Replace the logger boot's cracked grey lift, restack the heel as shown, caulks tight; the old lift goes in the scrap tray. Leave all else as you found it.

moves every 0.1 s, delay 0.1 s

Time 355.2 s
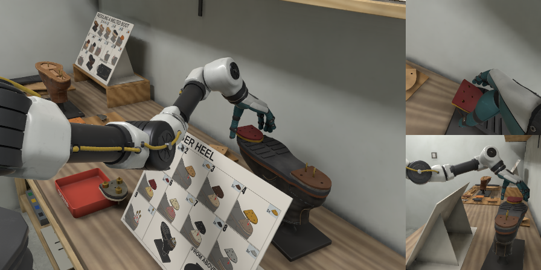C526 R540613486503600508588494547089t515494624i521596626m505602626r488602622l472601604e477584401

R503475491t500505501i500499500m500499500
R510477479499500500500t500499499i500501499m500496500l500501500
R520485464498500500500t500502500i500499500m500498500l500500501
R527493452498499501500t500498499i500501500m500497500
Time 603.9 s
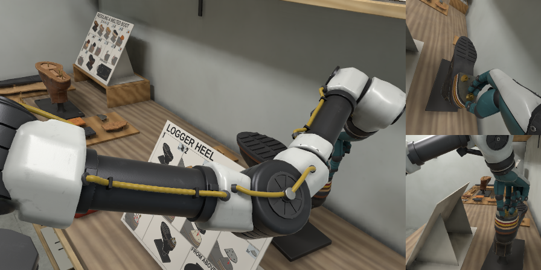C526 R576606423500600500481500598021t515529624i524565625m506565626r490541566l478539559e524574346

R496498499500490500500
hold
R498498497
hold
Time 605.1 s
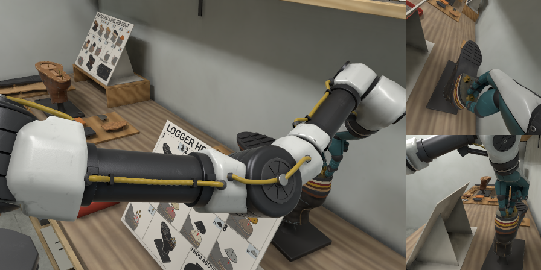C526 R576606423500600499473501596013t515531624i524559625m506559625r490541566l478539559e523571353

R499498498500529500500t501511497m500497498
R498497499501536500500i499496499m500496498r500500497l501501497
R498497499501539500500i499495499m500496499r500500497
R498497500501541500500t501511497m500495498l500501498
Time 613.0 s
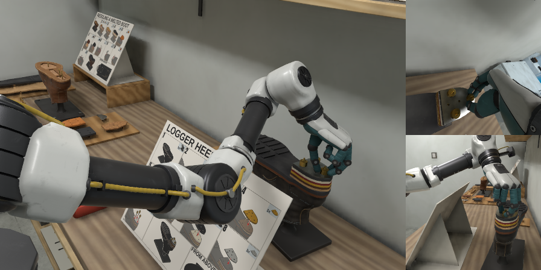C526 R576607423500600500599500489015t514531624i524561625m506560625r490543556l478542551e507589365

R498498499500445501500i500501500m500503500r500498504l501498503
R498498499501445501500i500502500r500499505l501498505
R498498499501448501500r500499505l501498505
R498498499501452501500r500499505l501499504
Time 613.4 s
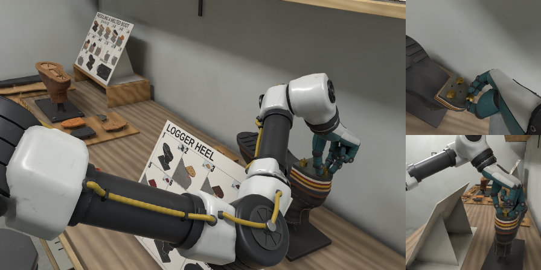C526 R576607423500600499579500562019t515530624i524563625m506564625r490541559l478540554e521585341

R499498500501456501500i500501501r500499505l501499503
R500498500501458501500
R500497500501459500500
R499498500501461500500l500500501
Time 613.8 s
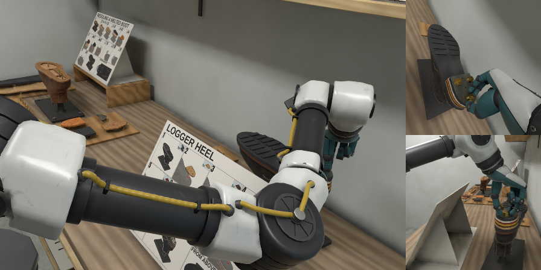C526 R576607423500600499526501597020t515529624i524565625m506564625r490540565l479539558e526576336

R498498500501465500500
R498498500500470500500
R497497499500478500500
hold
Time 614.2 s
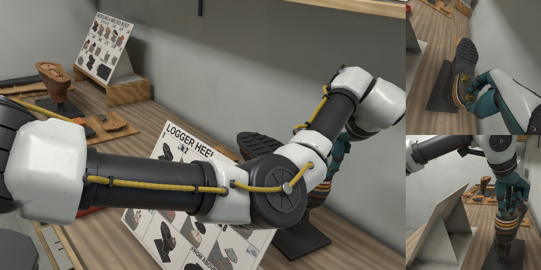C526 R577607423500600500477500597020t515529624i524565626m506564625r490541565l479539559e523572352

R497498497
Rt501500500
R498498497500500499500
hold
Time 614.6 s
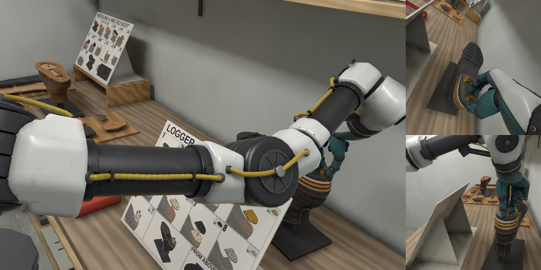C526 R576606423499600500468500595020t515529624i524565626m506564625r490541565l479539559e522569356

Rr500500501
hold
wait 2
R497497498
hold
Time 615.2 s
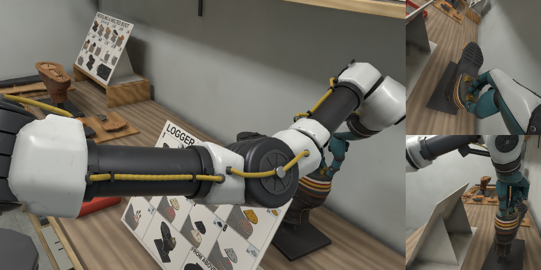C526 R576606423500600500468500595020t515529624i524565626m506564625r490541566l479539559e522569356

R497498498
hold
hold
R497498498500501500500t500504500i500494500m500495500
R498498498500502500500
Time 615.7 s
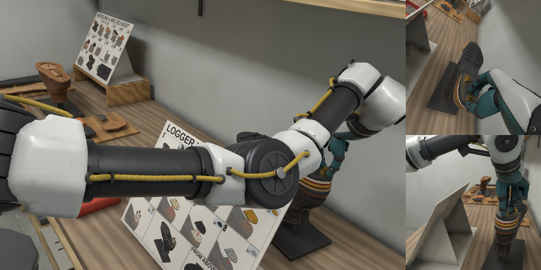C526 R576606423500600500468500595020t515529624i524565626m506564625r490541566l479539559e522569356

R498498498500503500500i500494500m500495500
R498497498500503500500t500499500i500498500m500499500
R498497498500504500500t500503499i499497499m500499499r500500499
R498498498500508500500t500507498i499496498m500498498r500500497l501500497
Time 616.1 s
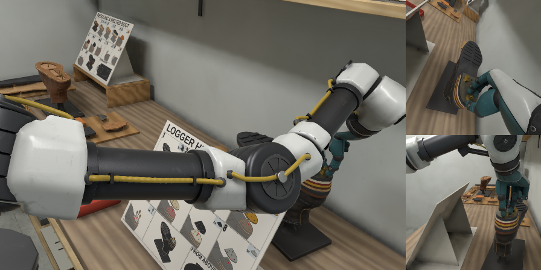C526 R576606423500600500472500596014t515531624i524560626m506560625r490541566l479539559e523570354

R498498498500517499500t500506499m500498499
R498497497500527499500t500507498m500498499r500500497
R498497497500534500500t501508498i499496499m500497499r500500497l501500497
R498497499501539500500i499495499
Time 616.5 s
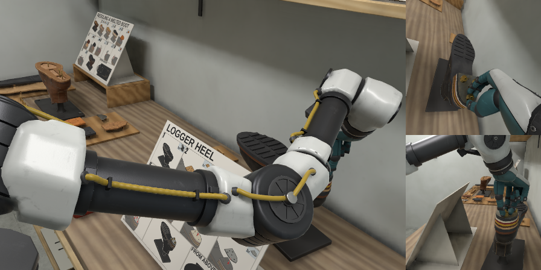C526 R576606423501600499499501600011t514533624i524559625m506560625r491541563l479539557e525575344

R498497499501541500500t502508498i499493498m499495498r499500497
R498497499501543500500t502509497m499494498r499500497l500500498
R498498500500544500500
R498498500500548500500m500495498r500501497l500501498
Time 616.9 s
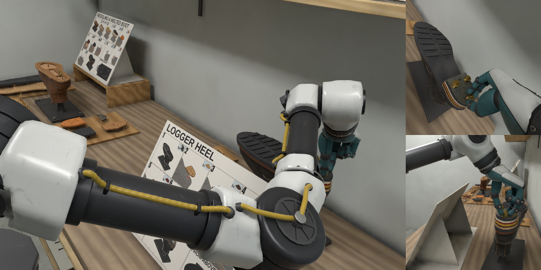C526 R576606423500600500554500584010t515534624i524559626m506559624r490540559l479539554e526577333

R498498500500550500500m500496498
R499498499500552500500l500501499
R498498499500554500500
R498498499499554500500t502510497i498494498m500498499r500501499l500501499
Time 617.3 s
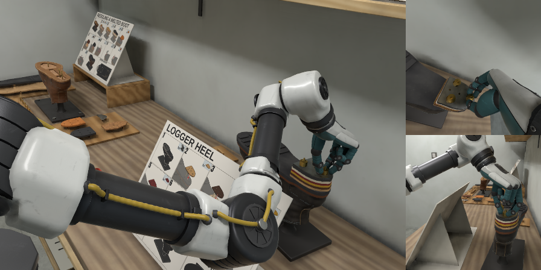C526 R576606423500600501596500529010t515533624i524558625m506558624r490541557l479540552e516589348

R498498500499553500500
R498498500499546500500
R498498499499538500500r500501499l500501500
R498497499499524500500
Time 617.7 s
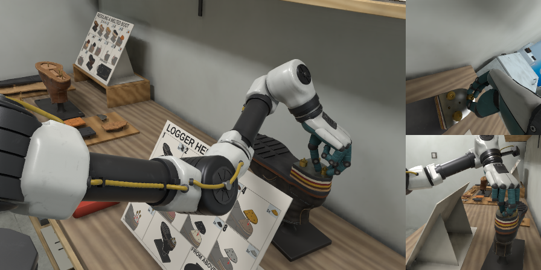C526 R576606423500600501592500461010t515533624i524558625m506558624r490542557l478541551e504585371

hold
Rt502506498i499496498m501499500
hold
hold
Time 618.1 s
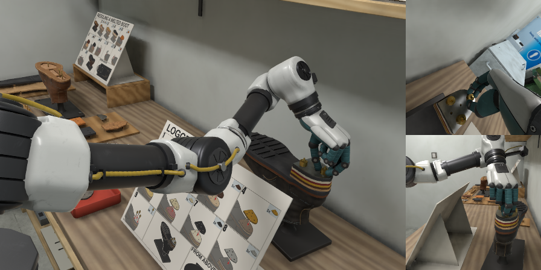C526 R576606423500600500586500448010t515533624i524559625m506558624r490543556l478542551e502580378

hold
hold
R499497499
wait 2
Rt502508498m500498499
R499497500500494500500t501504499i499497499m500499499
R499497500500481500500t500501500i500499500m500499500
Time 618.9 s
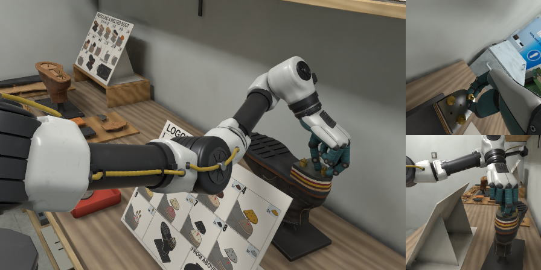C526 R576606423500600500586500449011t515533623i524559625m506559624r490543556l478542551e502580378

R500497499500466500500t500498500i500502500m500502500
R499498499500454500500t500497500i500503500m500502500
R499498499500447500500m500502500
R499498498500445500500
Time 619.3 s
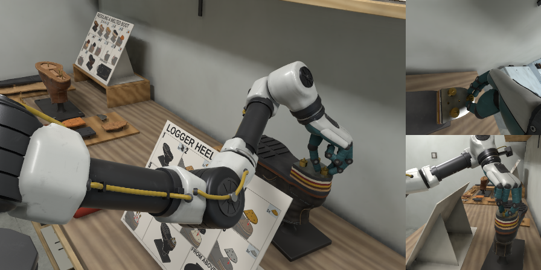C526 R576606424500600500600500497016t515530624i524561625m506561624r490543556l478542551e507588366

R498498498501445500500
R498498499501444501500t500501500
R497498499500447501500
R498497499501452501500i500502500m500503500r500498503l500500502
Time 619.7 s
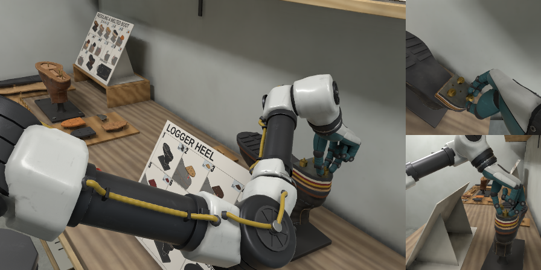C526 R576606423501600499574500568017t515530624i524562625m506561625r490543556l478542551e520586341

R498498500501456501500r500498506l501498505
R500498500501459501500t500499500i500502500r500498506l500499503
R500498500500459501500t500499501m500501501r500500503l501498505
R500498499500461500500r500500502l500499504
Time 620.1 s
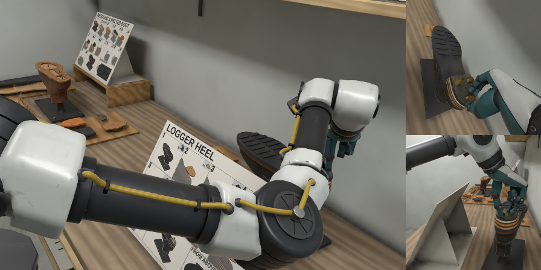C526 R576606423500600499521501598019t515530624i524564625m506564625r490540562l478540555e526576336

R498499500501465500500r500500502
R498499499501470500500
R496498499500477500500r500500502l501500501
R496497499500488500500r500500502
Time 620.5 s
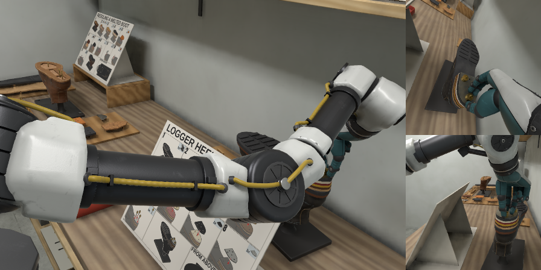C526 R577606423500600500474500597020t515529625i524564625m506565626r490540564l478539559e523572351

hold
R498498497
hold
hold
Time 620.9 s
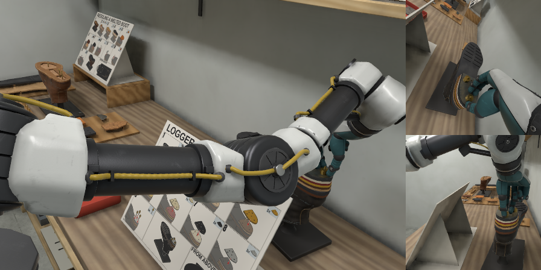C526 R576606424500600500468500595020t515529625i524564625m506565626r490540566l479539559e522569357

hold
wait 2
R496498498
hold
hold
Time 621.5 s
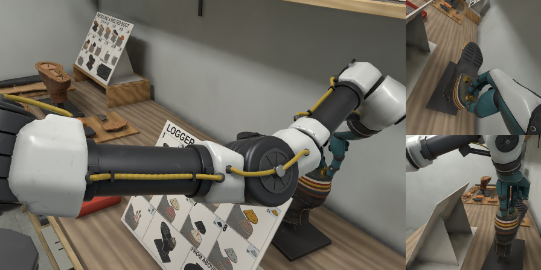C526 R576606424500600500468500595020t515529625i524564625m506565626r490540566l479539559e522569356

R498498498
hold
Rt500506500i500496501m500495500
R497498498m500494500
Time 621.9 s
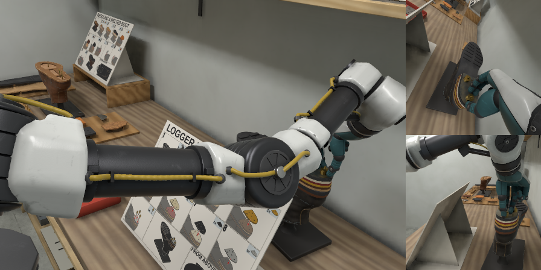C526 R576606423500600500468500595020t515529625i524564625m506565626r490540566l479539559e522569356

R497498498500501499500t500506500i500495500m500494500
R497498498500502499500t500504499i500498499m500499499
R497499499500503500500t501508497i499497498m500498498r500500499l500500499
R497499499500505500500t501513495i499495498m500496497r500500497l500500497
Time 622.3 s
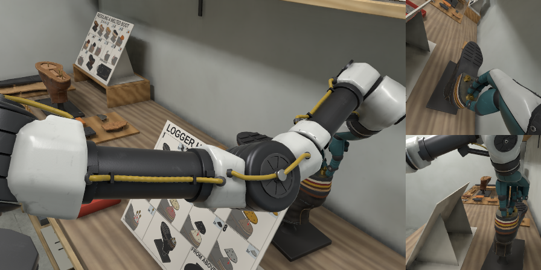C526 R576606423500600500470500595012t515532625i524560626m506559626r490540566l479539559e523570354

R498498499500507500500t502513495
R498498499500516500500t501512497i499495499m499496499r500500497
R498498499500526500500t502512497r500500497l501500498
R498498498500534500500l501501498
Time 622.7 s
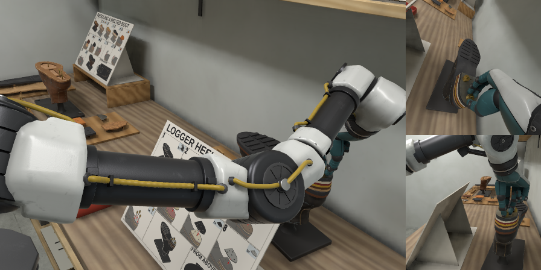C526 R576607423500600499482501598009t515534624i524559625m506559624r491540563l479539557e524573349

R498499499501538500500r500500497l500501498
R498499500501541500500t502512496m500495498l500500498
R498499500500543500500i499494498r499501497l500500498
R498499501500544500500
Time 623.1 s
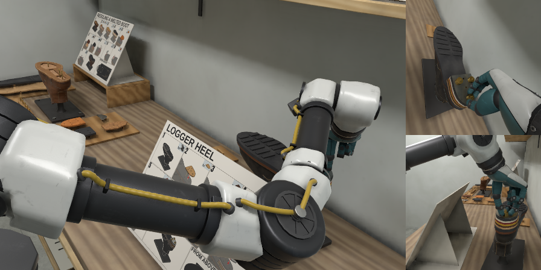C526 R576606423500600500532500595010t515534624i523559625m506559625r491540559l479540554e526576334

R498499500500547500500
R499499500500550500500r500501498l500501498
R499499500500553500500
R499499500499554500500
